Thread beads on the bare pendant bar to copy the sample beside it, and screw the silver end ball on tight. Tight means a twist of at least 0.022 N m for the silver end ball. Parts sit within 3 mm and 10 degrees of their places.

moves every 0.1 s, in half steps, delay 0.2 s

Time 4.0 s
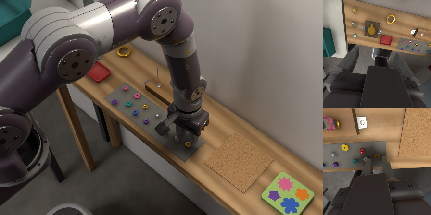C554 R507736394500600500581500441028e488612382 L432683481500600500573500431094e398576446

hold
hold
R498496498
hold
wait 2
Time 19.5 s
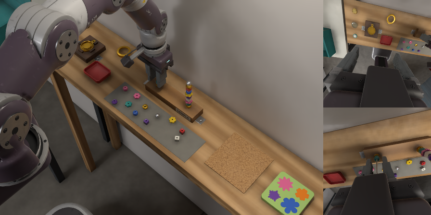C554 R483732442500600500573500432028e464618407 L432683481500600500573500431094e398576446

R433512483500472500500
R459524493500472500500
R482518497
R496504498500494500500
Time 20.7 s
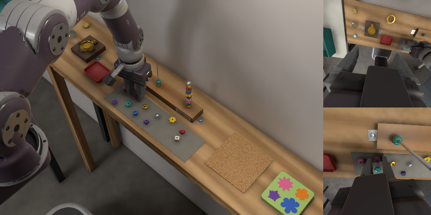C554 R470742439499600500586500450028e457622410 L432683481500600500573500431094e398576446

hold
R498500496
R498500498500498500472
hold
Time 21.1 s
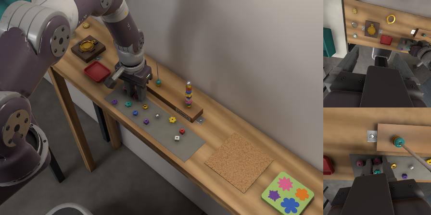C554 R470743439500600500586500450028e457623410 L432683481500600500573500431094e398576446

R500498498
hold
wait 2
R502480498
R504458500500502498500
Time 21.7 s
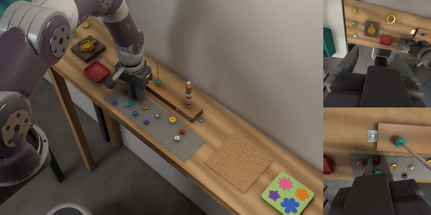C554 R470744439500600500587500450019e457624410 L432683481500600500573500431094e398576446

R510430501500506498500
R516408505500510500500
R527400506500512500500
R535398509498514500500
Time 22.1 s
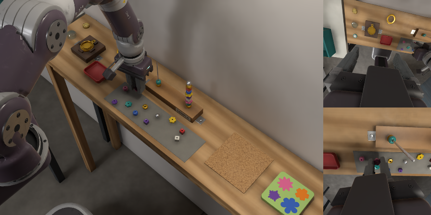C554 R472730440501600501585500447019e458611408 L432683481500600500573500431094e398576446

R543402513498514502500
R547412517498512502500
R547440517498512500500
R541468511500512500500
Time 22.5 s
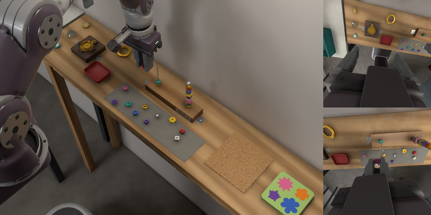C554 R481709443500600501579500439019e460598403 L432683481500600500573500431094e398576446

R524488504500508500500
R508494501
hold
hold
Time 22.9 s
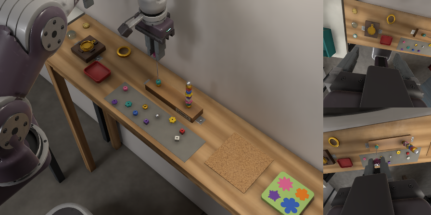C554 R487705444500600500576500435019e462598402 L432683481500600500573500431094e398576446

hold
hold
R498516498
R498530496
R498528496
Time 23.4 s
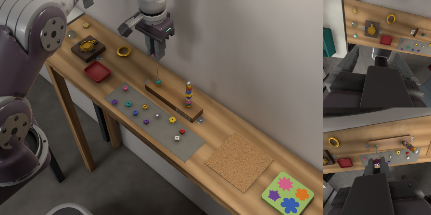C554 R487705445500600500576500435019e462599402 L432683481500600500573500431094e398576446

R498518498
R498512498
R498506498
R500506498
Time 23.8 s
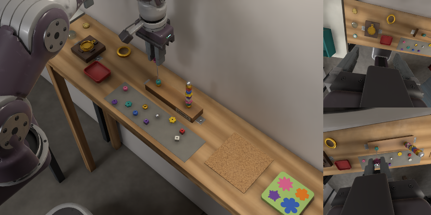C554 R486711444500600500576500435019e463602403 L432683481500600500573500431094e398576446

R500508500
hold
hold
hold
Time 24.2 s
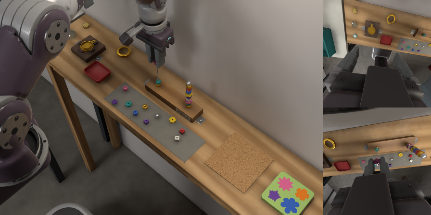C554 R486713445500600500576500435019e463604404 L432683481500600500573500431094e398576446

R498520496
R498542496
R500556498
R502560500
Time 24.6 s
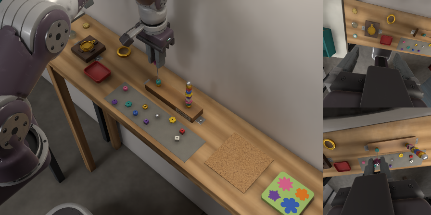C554 R486716444500600500576500435019e464608405 L432683481500600500573500431094e398576446

R500556498
R498546498502500498514
R498526498502500498509
hold
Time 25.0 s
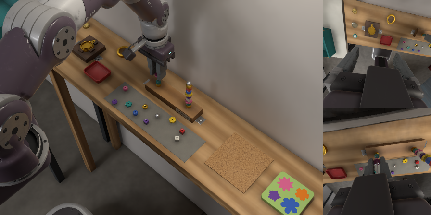C554 R486729445500600499576500435021e465618407 L432683481500600500573500431094e398576446

hold
hold
hold
R491496485
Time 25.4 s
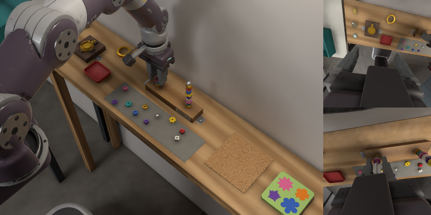C554 R486731445500600500576500435028e465619407 L432683481500600500573500431094e398576446

R483494465500498500500
R485492439500488500500
R494492416500478500500
R507494407500474500500
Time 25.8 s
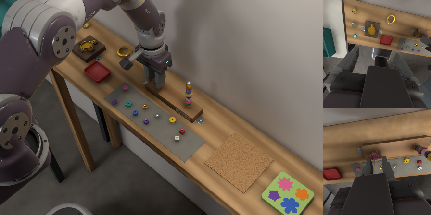C554 R484730438501600500578500438028e465614405 L432683481500600500573500431094e398576446

R521498406500472502500
R533502407498470502500
R541506409498470500500
R546510412498472498500
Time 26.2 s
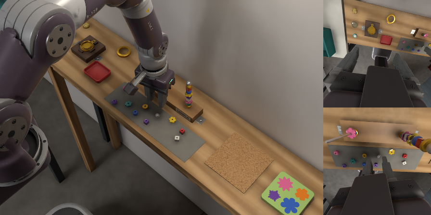C554 R488730418500600501590501456028e472608397 L432683481500600500573500431094e398576446

R546516420498472498500
R538522443500472500500
R527524464500474500500
R515514483500484498500
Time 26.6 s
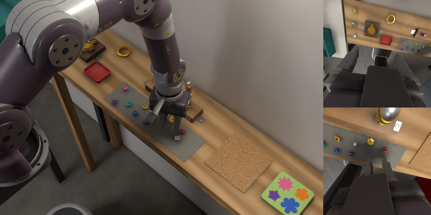C554 R497734402499600501597501476028e482610388 L432683481500600500573500431094e398576446

R504504494
hold
hold
hold
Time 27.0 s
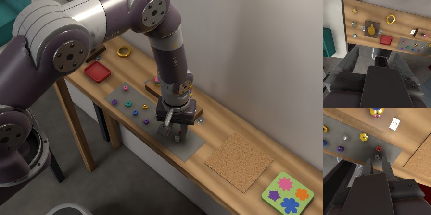C554 R499736400500600501599500483028e484612386 L432683481500600500573500431094e398576446

hold
R500512500498498500500
R500524500498494500500
R500528500
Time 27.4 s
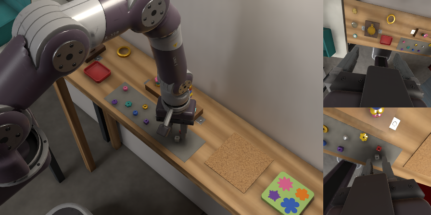C554 R499737399500600500599500483028e484613387 L432683481500600500573500431094e398576446

R500526498502496500500
R498518498
R498508498
R498504498
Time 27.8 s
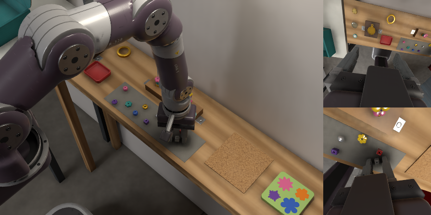C554 R500743400500600500599500486028e485618387 L432683481500600500573500431094e398576446

hold
hold
R498496500500500500472
hold
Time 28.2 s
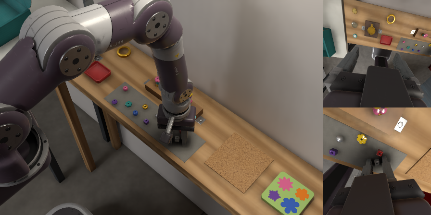C554 R499744399500600500599500486028e485619387 L432683481500600500573500431094e398576446

hold
hold
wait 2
R496482498
R492462501500502500500e498464506 Le502504502
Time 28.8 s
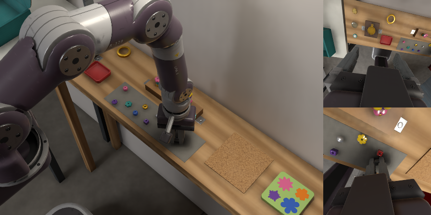C554 R499743400500600500599500486013e485619387 L432683481500600500573500431094e398576446

R485440513500512500500
R478424530500520500500
R474420550498524500500
R471424564498526500500
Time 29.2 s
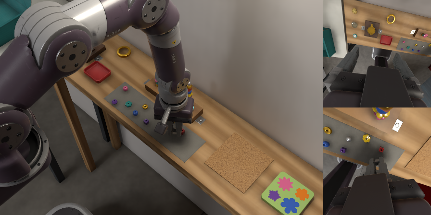C554 R497732403501600501598500478013e481607389 L432683481500600500573500431094e398576446

R473430572500526502500
R473436576500524502500
R474444580500524502500
R476450584500526502500
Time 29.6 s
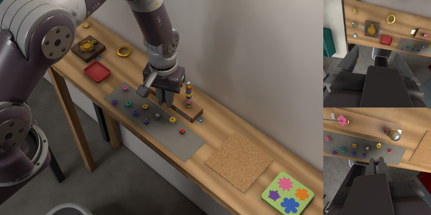C554 R491716418501600500592499460013e471596394 L432683481500600500573500431094e398576446

R480458588502526500500
R484466589502524500500
R489480573502524500500
R494492553502524500500
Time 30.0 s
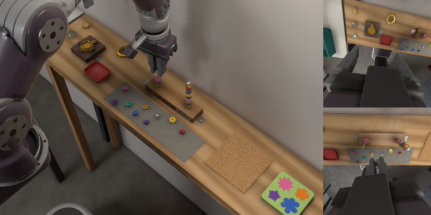C554 R487707437500600500582499443013e464596400 L432683481500600500573500431094e398576446

R496498526502514500500
R498498506
hold
hold
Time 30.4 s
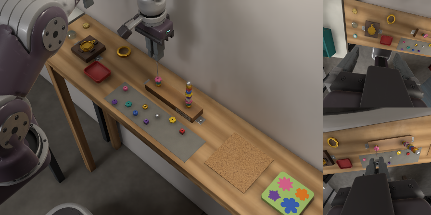C554 R486706445500600500576500435013e462598403 L432683481500600500573500431094e398576446

R500510498
R500522498
R500522498
R498514498
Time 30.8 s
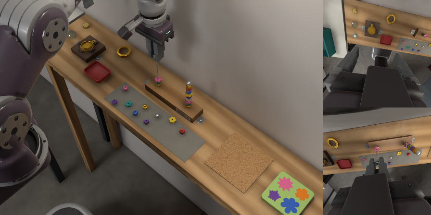C554 R486709445500600500576500435013e463600403 L432683481500600500573500431094e398576446

R498510498
R498508498
R500508498
R500506498
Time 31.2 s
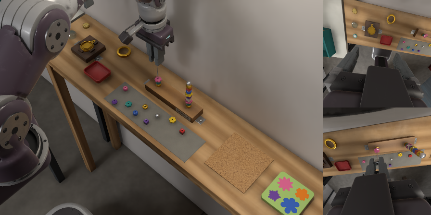C554 R486712445500600500576500435013e463603404 L432683481500600500573500431094e398576446

R500504498
hold
hold
hold
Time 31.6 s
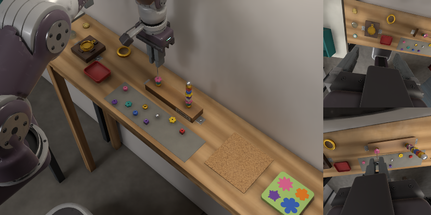C554 R487713445500600500576500435013e463604404 L432683481500600500573500431094e398576446

R498516496
R498536498
R498550498
R498554496
R500552496
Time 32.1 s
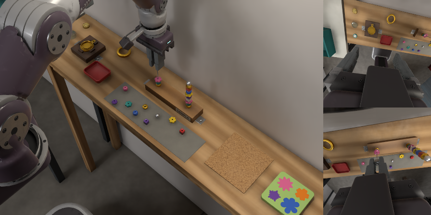C554 R486719445500600500576500435013e464610406 L432683481500600500573500431094e398576446

R500542496500500500515
R500522496
hold
hold
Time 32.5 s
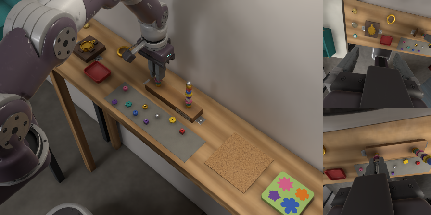C554 R486729444500600499576500435027e465618407 L432683481500600500573500431094e398576446

hold
hold
R489496489
R474494478
R452494471502492500500
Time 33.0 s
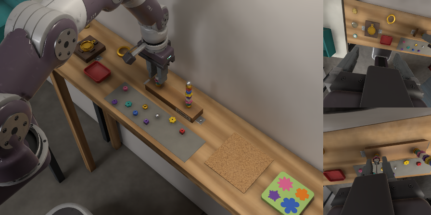C554 R486729444500600500576500435028e464617407 L432683481500600500573500431094e398576446

R429494465500482500500
R415498468500478500500
R410504477500478500500
R410514480500478502500
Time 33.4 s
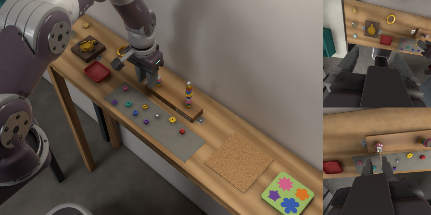C554 R474729438501600500581500441028e458609408 L432683481500600500573500431094e398576446

R419524484500476502500
R443532488498476502500
R469532494498480500500
R488520497500488500500
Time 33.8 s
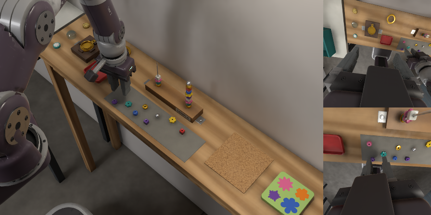C554 R456733435500600500590500457028e448611411 L431683481500600500573500431094e398576446

hold
hold
hold
R498510496
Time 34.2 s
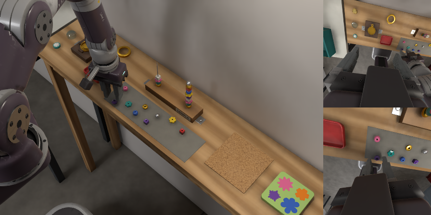C554 R454737434500600500593500464028e447613412 L432683481500600500573500431094e398576446

R496524494502498500500
R496528494
R498526496
R500516498
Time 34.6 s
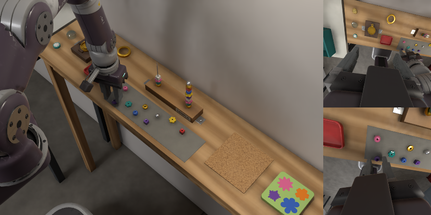C554 R453740434500600500593500464028e447617412 L432683481500600500573500431094e398576446

R500508496
R500502498
hold
hold
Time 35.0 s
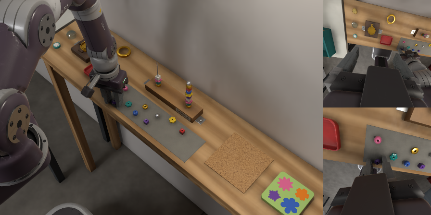C554 R453744434500600500593500464028e447620413 L432683481500600500573500431094e398576446

R500498498500500500472
hold
hold
hold
hold
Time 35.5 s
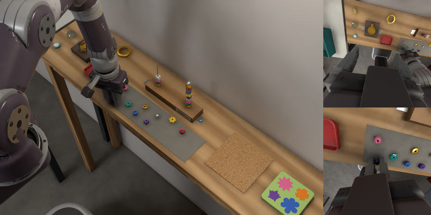C554 R453744434500600500593500464016e447620413 L432683481500600500573500431094e398576446

hold
R502488498
R504472498500502500500
R512450501500514500500
R521432507500526500500
R531424510498532502500
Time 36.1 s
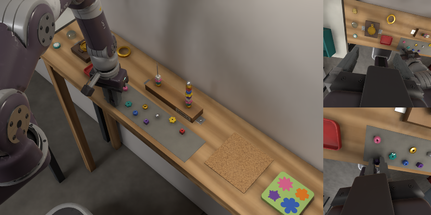C554 R454740434500600500593500462016e447614412 L432683481500600500573500431094e398576446

R541426513498534502500
R551430516500534500500
R557434518500532498500
R562438520498532500500
